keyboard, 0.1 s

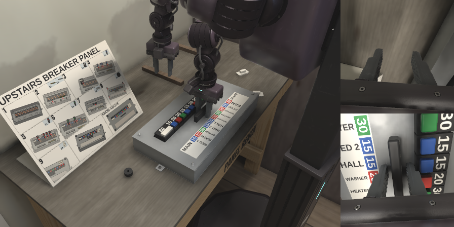R 107 675 794, 0 100 0, -81 0 59, 28. L -34 628 981, 0 100 0, 92 0 -39, 44. Base. Camera 1572, -1 65 76, 100 1 0

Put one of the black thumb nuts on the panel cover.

R> r5 L> a7 f2 w1 q1
